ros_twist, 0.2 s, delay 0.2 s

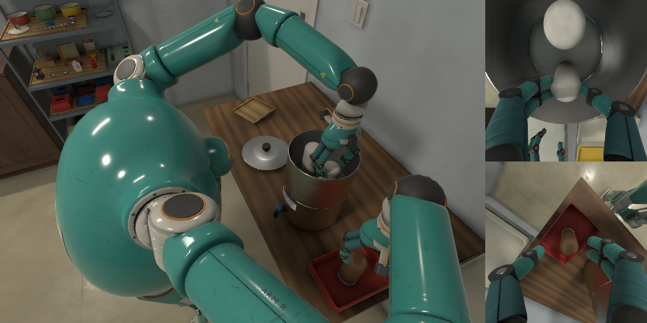R 379 -344 186, 0 0 -100, -68 73 0, 66, tips 0 -42 145, 12 41 147, -12 41 147. L 427 -121 239, 0 0 -100, 100 -5 0, 38, tips 0 29 145, 12 -26 146, -12 -26 146. Base. Camera 56 -470 770, 24 63 -74, 93 -38 -3

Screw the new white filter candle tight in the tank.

right_twist: {linear: {x: 0.000, y: 0.000, z: 0.000}, angular: {x: 0.00, y: 0.00, z: 0.00}}
right_gripper: {position: 0.066}
right_thumb: {thumb_x: 0.000, thumb_y: 0.000, thumb_z: 0.000}
right_index: {index_x: 0.000, index_y: 0.000, index_z: 0.000}
right_middle: {middle_x: 0.000, middle_y: 0.000, middle_z: 0.000}
left_twist: {linear: {x: 0.001, y: 0.005, z: 0.000}, angular: {x: 0.01, y: 0.00, z: -1.35}}
left_gripper: {position: 0.023}
left_thumb: {thumb_x: 0.000, thumb_y: 0.000, thumb_z: 0.000}
left_index: {index_x: 0.000, index_y: 0.000, index_z: 0.000}
left_middle: {middle_x: 0.000, middle_y: 0.000, middle_z: 0.000}
cmd_vel: {linear: {x: 0.000, y: 0.000}, angular: {z: 0.00}}
